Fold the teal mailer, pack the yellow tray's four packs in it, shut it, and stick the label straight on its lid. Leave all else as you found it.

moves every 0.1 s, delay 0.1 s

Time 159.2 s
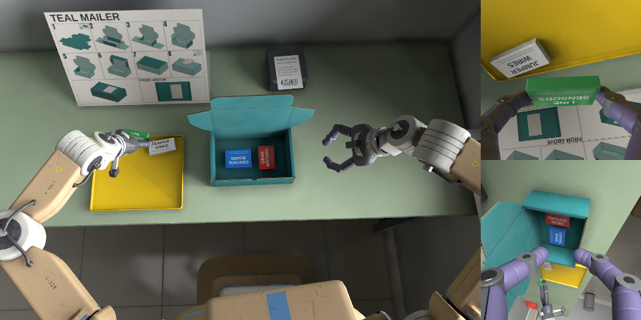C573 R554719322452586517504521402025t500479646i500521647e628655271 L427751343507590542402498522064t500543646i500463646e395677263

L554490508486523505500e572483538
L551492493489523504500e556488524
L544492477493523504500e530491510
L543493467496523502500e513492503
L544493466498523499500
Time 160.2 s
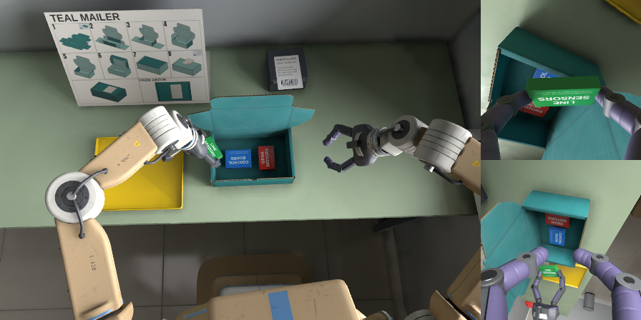C573 R555719322452586517504521402025t500479646i500521647e628655271 L482745331530594513451504587064t500543646i500463646e425668280

L560499499506523485500
L556501499506522486500
L552505499506520487500
L540515501505514490500
L527526503503509494500
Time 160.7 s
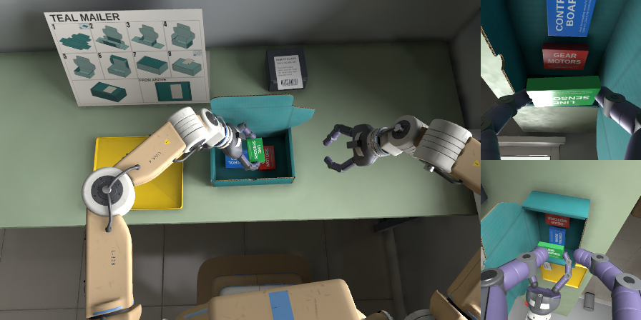C573 R555719322452586517504521402025t500479646i500521647e628655271 L512747331555583504490502599064t500543646i500463646e437676284

L516533503502504496500
L508533503
L503529502
L500521502
L500512500t500492500i500511499
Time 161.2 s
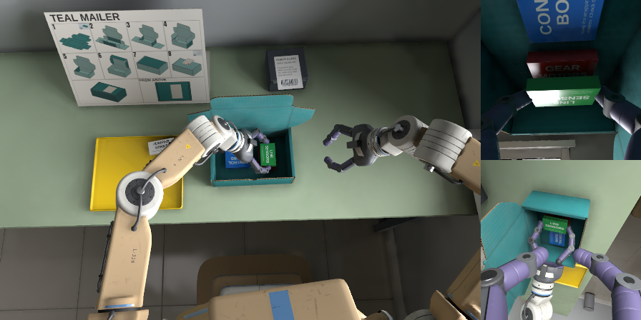C573 R555719322452586517504521402025t500479646i500521647e628655271 L519763333559581502496500600064t500543646i500463646e448687284

L499505499t500499500i500501500
Lt500502500i500498500
Lt500504500i500496500
L499498498500500500500t500506500i500492500
Lt500505500i500492500
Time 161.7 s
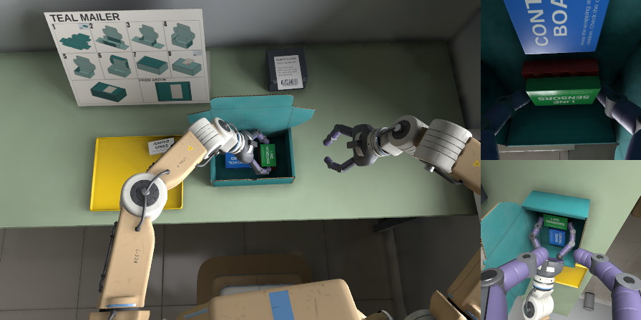C573 R555719321452586517504521402025t500479646i500521647e628655271 L519766334559581503495500600070t500547646i500460646e450690284

Lt500501500i500494500
Lt500498500i500498500
hold
hold
L496481496
L493464495i500499500
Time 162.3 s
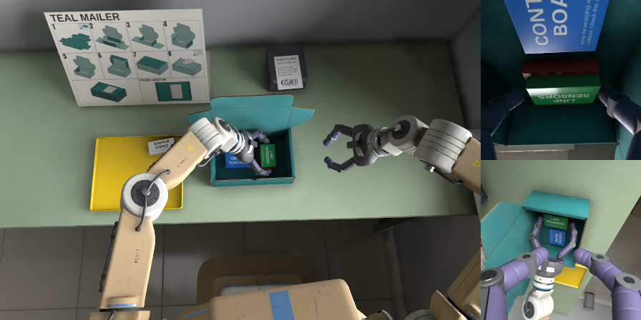C573 R555719322452586517504521402025t500479646i500521647e628655271 L519765334559581503496500600078t500548646i500453646e450690284

L487456493499498501500
L481458493498495503500t500501500i500498500
L470468494496489506500i500499500e477473497
L460481495494483508500t500502500i500498500
L452491496493478510500
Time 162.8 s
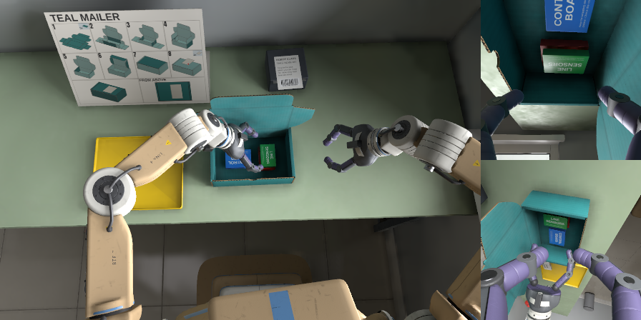C573 R555719321452586517504521402025t500479646i500521647e628655271 L511747332555583506487502599080t500548646i500452646e438677284

L448496498492476512500t500502500i500498500
L448499498492476512500
L447499498492475513500t500502500i500498500
L447500498492474513500
L446500499492474513500t500502500i500497500
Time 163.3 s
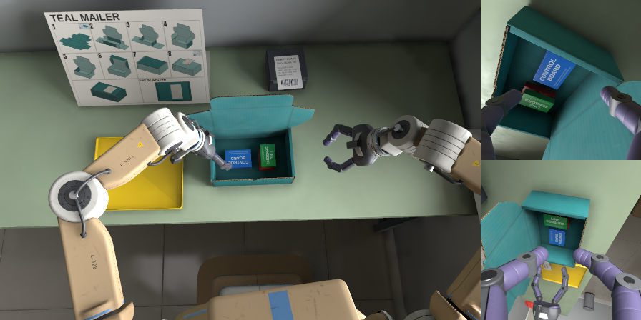C573 R555719322452586517504521402025t500479646i500521647e628655271 L482745331530594514442507581085t500551646i500450647e426671281

L449500503493474511500i500498500e502491499
L451501510495473509500t500502500i500498500e506490500
L456503521498473506500e510496502
L459504531502472503500t500502500i500498500
L466505533505472501500t500502500i500498500
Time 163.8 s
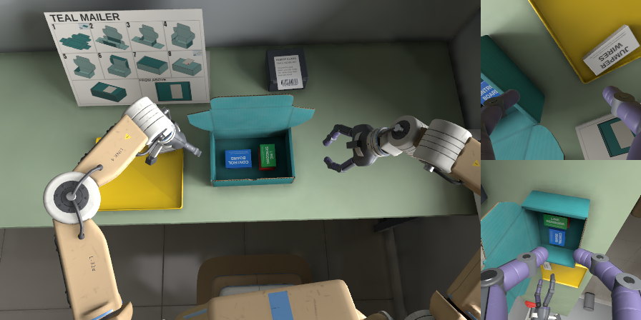C573 R555719321452586517504521402025t500479646i500521647e628655271 L456747338510598514410502544089t500553646i500447647e425666280

L472506529508472500500t500502500i500497500
L479507510511473500500t500502500i500498500
L485508488513474501500i500498500
L488510467515475501500
L490510459515477500500
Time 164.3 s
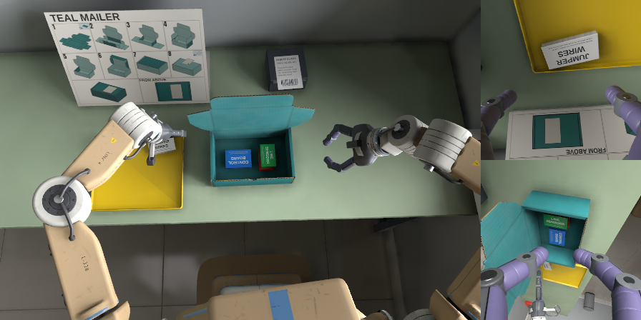C573 R555719321452586517504521402025t500479646i500521647e628655271 L444751343497594533400498496095t500556646i500445647e418672278

L495506470510485499500
hold
hold
L501499499
L500500499t500498500
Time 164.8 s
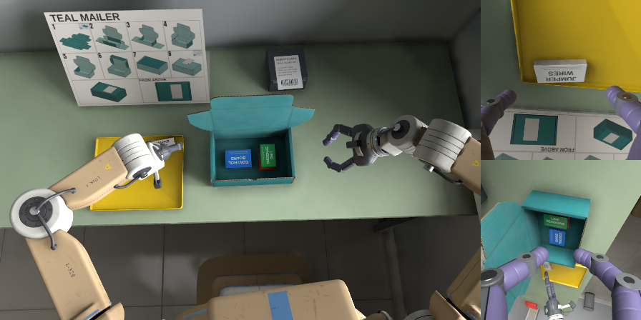C573 R555719322452586517504521402025t500479646i500521647e628655271 L441753334491590543402500478095t500556646i500444647e408675273

L499510504500501500500t500494500i500506500
L498521509t500496500i500504500e506512506
L498525511500501501500t500496500i500506500e508514506
L498523510t500499500i500502500e507512506
L499518507501501500500i500506500
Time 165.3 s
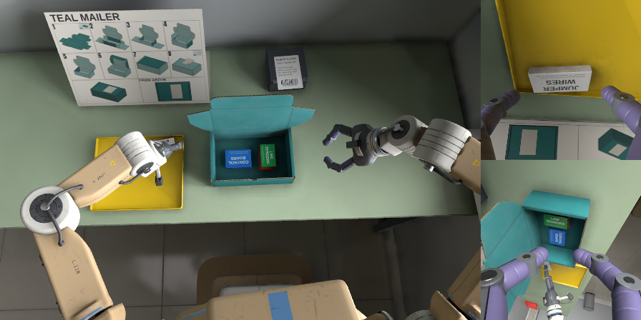C573 R554719322452586517504521402025t500479646i500521647e628655271 L441761338491590542402500480087t500552646i500448647e410679275

L499515505i500501500
L499510505t500498500i500506500
L498510504t500499500i500498500
L499505502
hold
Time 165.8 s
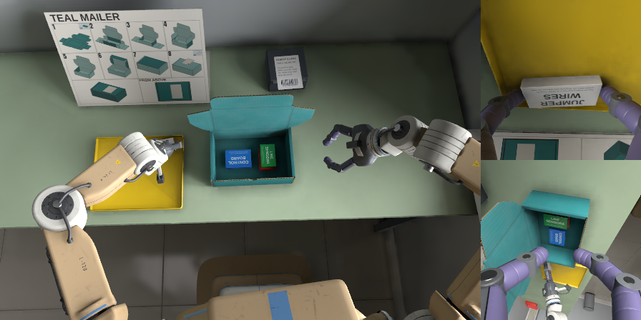C573 R555719321452586517504521402025t500479646i500521647e628656271 L440769342491590543402499480081t500550646i500453647e412684276

hold
Lt500495500i500505500
Li500505500
hold
Lt500501500
Lt500495500i500511500
Lt500489500i500519499
Lt500486499i500521498
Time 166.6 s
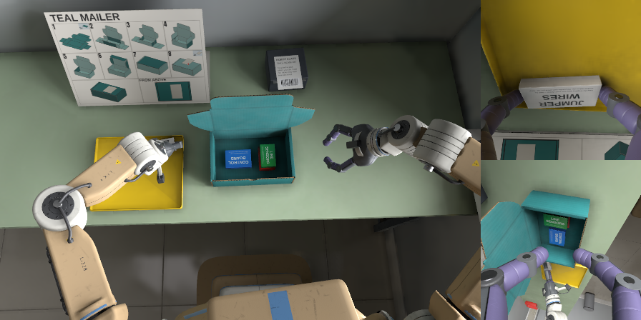C573 R555719321452586517504521402025t500479646i500521647e628656271 L440769342491590543402500480078t500548646i500453647e412684276

L500494499t500484498i500521497
L500488498i500521497
L500480497t500485499i500522497
L500473495
L501471494
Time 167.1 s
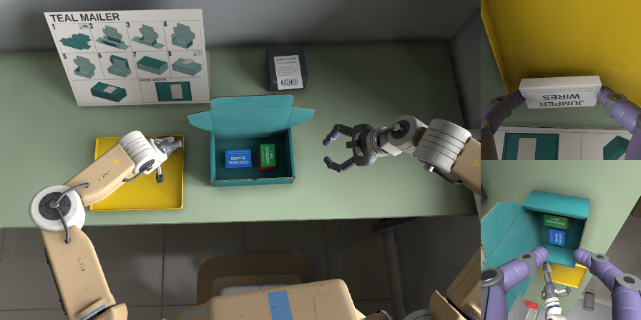C573 R554719322452586517504521402025t500479646i500521647e628656271 L440765342491590543402500480074t500546646i500455647e411681276

L501472495
L500482497
hold
L500498499
hold
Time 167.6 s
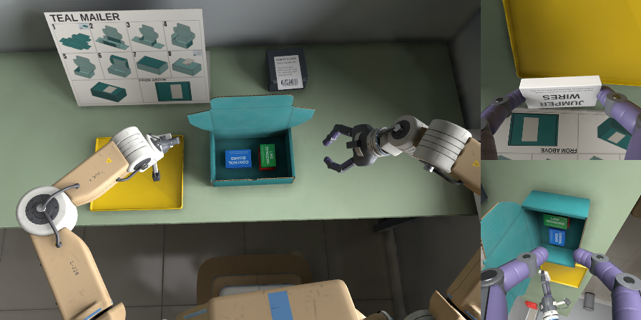C573 R555719321452586517504521402025t500479646i500521647e628656271 L440755340491590543402500480074t500546646i500455647e409676274

hold
hold
L501499499
hold
hold
L500498499
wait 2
L505492512493510501500
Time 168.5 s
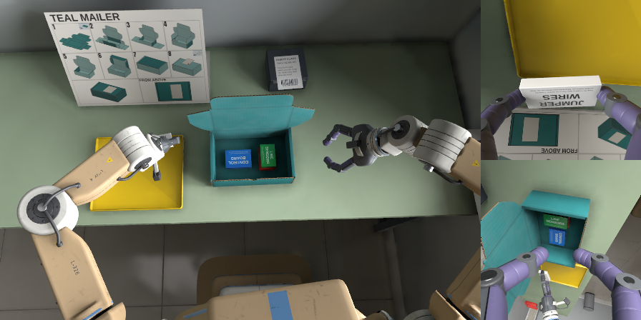C573 R554719321452586517504521402025t500479646i500521647e628656271 L441755340491590543402500480074t500546646i500455647e410676275

L510486525487520501500
L512484525485525501500
L511485515486525501500
L512487498489526501500
L516489482493527501500
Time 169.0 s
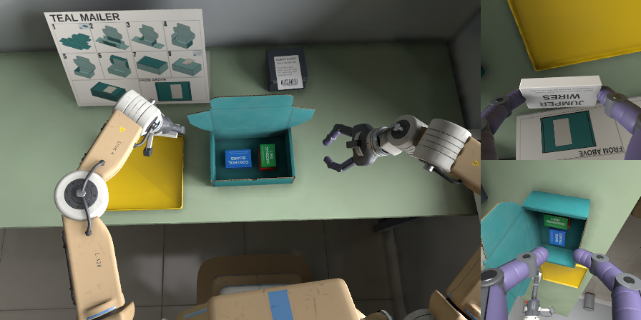C573 R555719322452586517504521402025t500479646i500521647e628656271 L446750349502597523402498518074t500546646i500455647e426672281

L519492471495527501500
L523494467496528501500e496488497
L528494467496528500500
L530495471498528499500
L532496478500527496500
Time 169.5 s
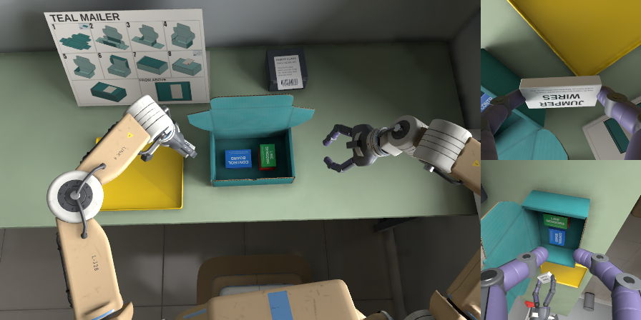C573 R555718321452586517504521402025t500479646i500521647e628655271 L459746335509599512423500563074t500546646i500455647e426666280

L535497486502527493500
L538498492503527490500
L538498496504526489500
L539498497505526488500
L538499497505525489500
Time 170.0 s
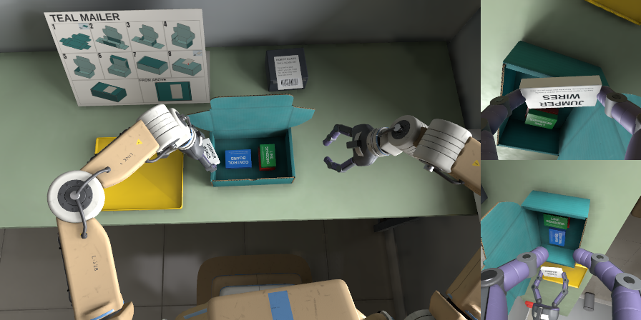C573 R555719322452586517504521402025t500479646i500521647e628655271 L479745330528596508463503593074t500546646i500455647e427666280

L535504498504523490500
L529511500503518491500
L520523501503512494500
L512533503502506497500
L506534503
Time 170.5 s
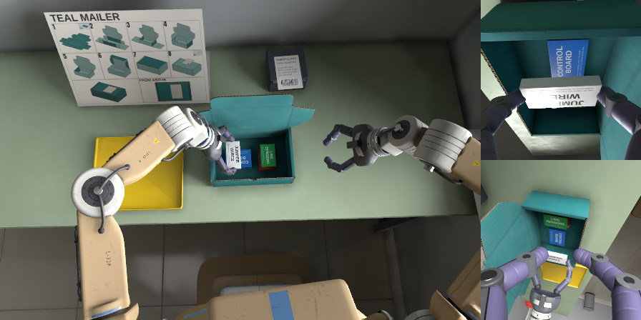C573 R555719322452586517504521402025t500479646i500521647e628655271 L494753330543590502495500600074t500546646i500455647e433673283

L504530503
L502523502
L500516501t500489499i500517498
L500507499500500499500t500496500i500506500
Lt500501500i500499500
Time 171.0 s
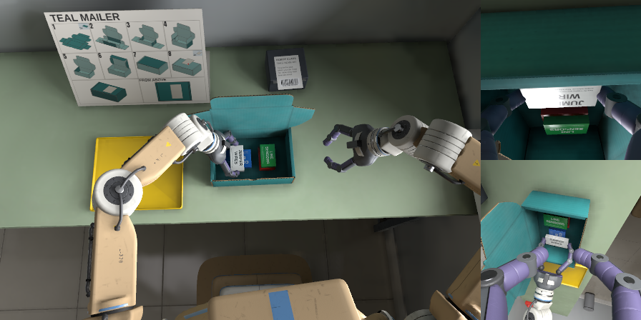C573 R555719322452586517504521402025t500479646i500521647e628655271 L496766332543590501496500600074t500546646i500455647e439682284

Lt500503500i500497500
Lt500505500i500495500
Lt500506500i500494500
Lt500504500
Li500498500
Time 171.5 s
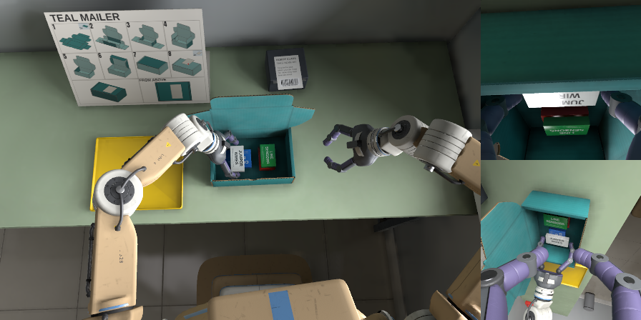C573 R555719321452586517504521402025t500479646i500521647e628655271 L496766332544590501496501600086t500552646i500449647e439683284

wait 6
L498499498
hold
hold
hold
R499497509 L497481496
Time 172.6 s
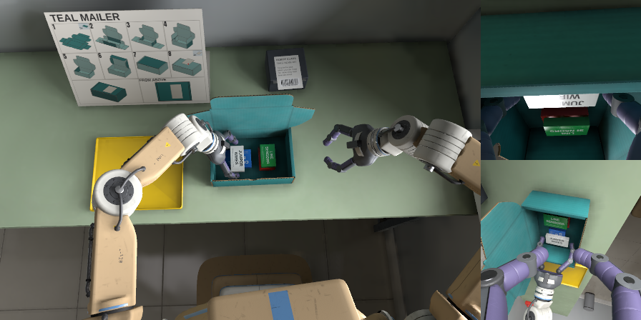C573 R555719321452586517504521402025t500479646i500521647e628655271 L496766332544590501496501600088t500553646i500448647e438683284

R499496519 L495463494t500498500i500501500
R498496523 L494453492501500500500
R498496523 L495454491501500501500t500496500i500504500
R498495523 L496455491502499502500t500496500i500505500e492469494
R499496523 L497461492503499502500
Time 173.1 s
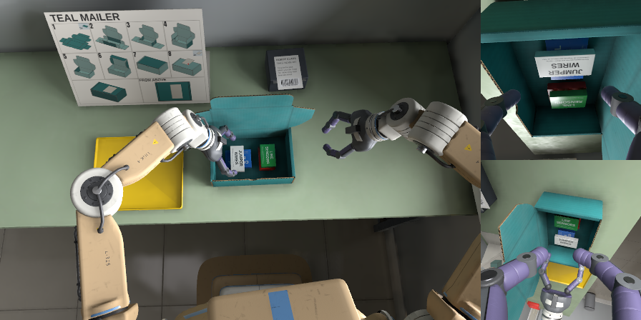C573 R554717331452586516505521402025t500479646i500521647e622655275 L494749330544590503496499600085t500551646i500449647e432672283

R499496523 L499464492504499502500t500498500i500503500
R498496523 L499469493504498502500t500498500i500505500
R499495523 L500469493504498503500
R499496523 L500470493505498503500t500497500i500505500
R499496523 L501470493505499503500t500497500i500504500
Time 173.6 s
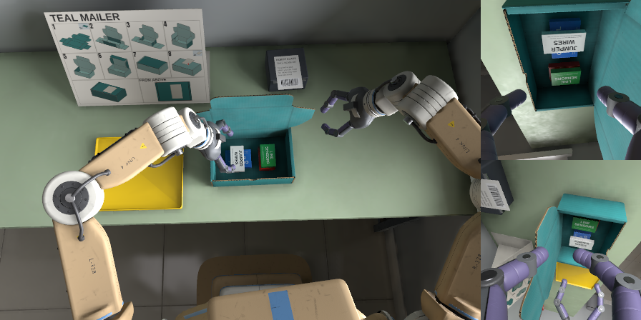C573 R554716344452586516505521402025t500479646i500521647e611654280 L494731327539591511492491599074t500547646i500456647e428660279

R498496521 L500470495505499503500t500497500i500505500
R499496513 L500470498505498503500t500496500i500504500
L500470501505498503500t500495500i500505500
L501470503505498503500t500495500i500504500
L501470505505498503500t500495500i500505500
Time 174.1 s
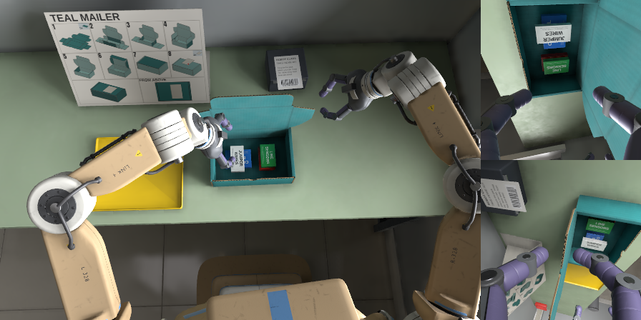C573 R553715353452586516505521402025t500479646i500521647e600654283 L494716326534592521490481598063t500542646i500462647e428650275

L500470507506498503500t500495500i500505500
L499471507506498503500t500495500i500505500
L500471506506498502500t500495500i500505500
L500473507505498503500t500495500i500505500
L500477511505498503500t500495500i500505500
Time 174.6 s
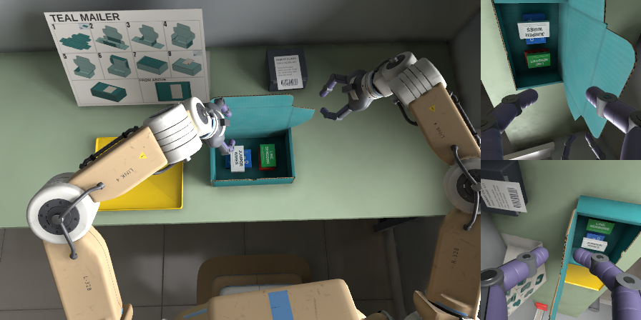C573 R554715353452586517504521402025t500479646i500521647e600654283 L494701330528591532488471595049t500534646i500468647e433641271

L499484515506498503500t500495500i500505500
L499492521507498502500t500495500i500505500
R499499498 L499498525506498502500t500495500i500505500
L499502527506498503500t500499500i500503500
L499502525506498503500t500494499i500509498
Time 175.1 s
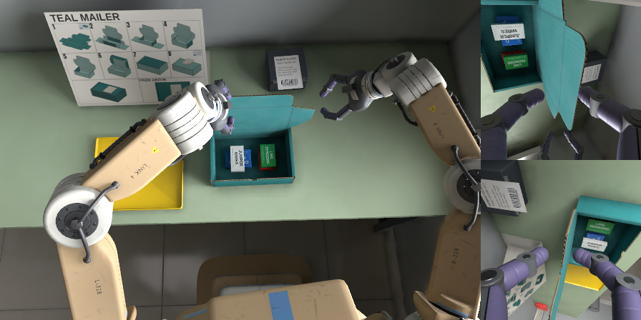C573 R553715353452586517504521402025t500479646i500521647e600654283 L493694340523588541486461591034t500526646i500475647e442639270

L499500515t500497500i500505499
Lt500498500i500499500
hold
hold
Lt500501500
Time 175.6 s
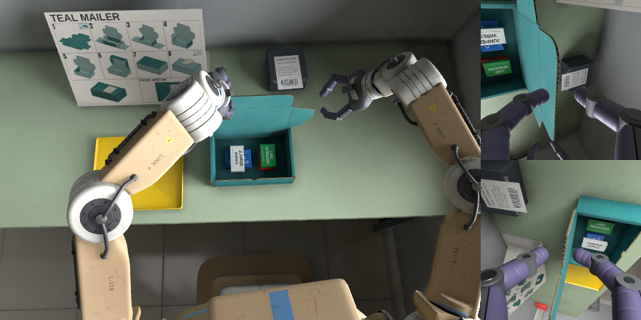C573 R554715353452586517504521402025t500479646i500521647e600654283 L493695348520587545486457589027t500523646i500479646e447640272

L499501499t500499500i500500501
L499507501499500500500t500493498i500510497
L499514503498500500500t500496500i500505500
L500517504497500499500t500499500i500502499
L500515503t500493498i500511497
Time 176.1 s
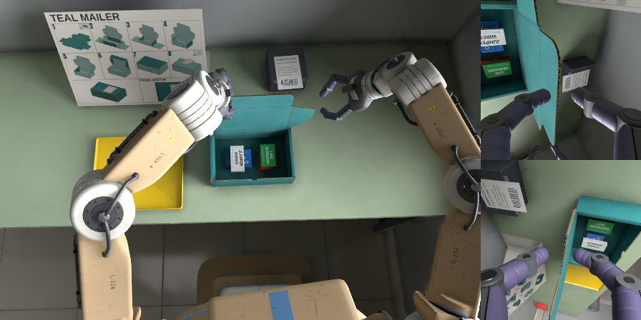C573 R554715353452586517504521402025t500479646i500521647e600654283 L493698349520587544486458590019t500519645i500483645e448642273

L499512501498500500500t500497501i500502501
L499510499498500500500t500494498i500509497
L499508498498500500500t500500502i500498502
L499507498498501500500t500493498i500510497
Lt500501501i500497502
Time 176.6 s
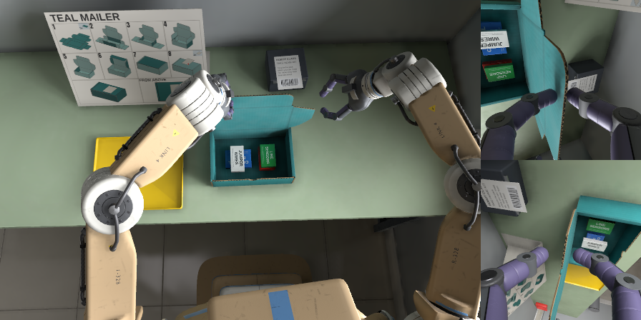C573 R554715353452586517504521402025t500479646i500521647e600654283 L493705350520589541486462591009t500514645i500489644e449646275

L499501498t500494498i500509497
Lt500504502i500494503
Lt500498502i500496502
Lt500498499i500504499
Lt500484492i500524488
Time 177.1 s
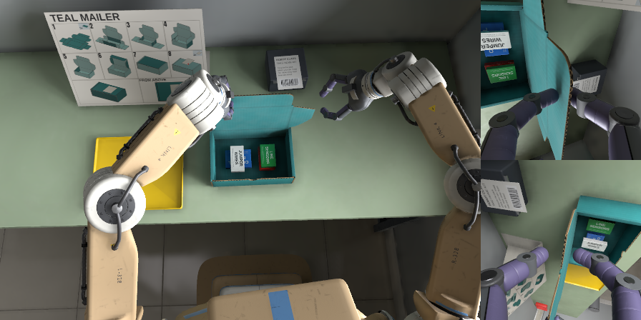C573 R554715353452586517504521402025t500479646i500521647e600654283 L493706350521590539486463592005t500512645i500490645e450647276

Lt500475484i500538475
Lt500496499i500505498
Lt500485493i500519489
Lt500476486i500532478
Lt500474484i500535475
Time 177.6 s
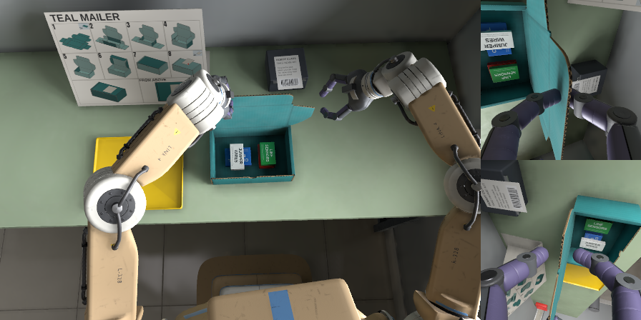C573 R554715353452586517504521402025t500479646i500521647e600654283 L493707350521590539486463592000t500509645i500493645e450647276

L499500495502499500500t500474484
L499501490505498500500
L499501486510497500500
L499503484513497500500
L500506484515496501500e480499497
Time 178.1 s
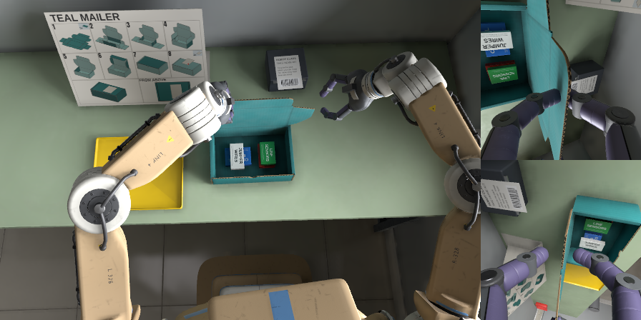C573 R554715353452586517504521402025t500479646i500521647e600654283 L493707348520588544485459590000t500507644i500494644e443646275

L500509484516495501500
L500513484517495501500
L500517486518495501500
L499521488518495501500
L499524491516495501500
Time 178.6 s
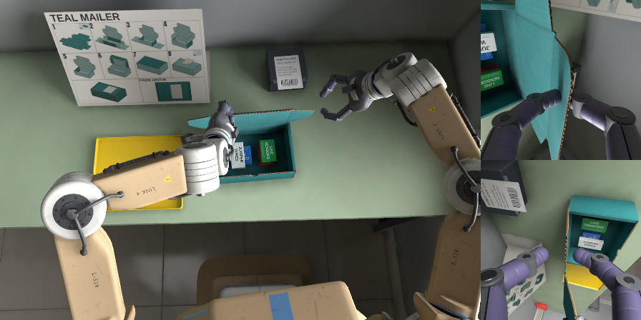C573 R554715352452586517504521402025t500479646i500521647e600655284 L494710340514569571479431570000t500508644i500495643e436645274

L499525494514496501500
L499523497513496501500
L499516498509497501500t500487494i500520489
L499508498t500501501i500502499
Lt500503501i500500499
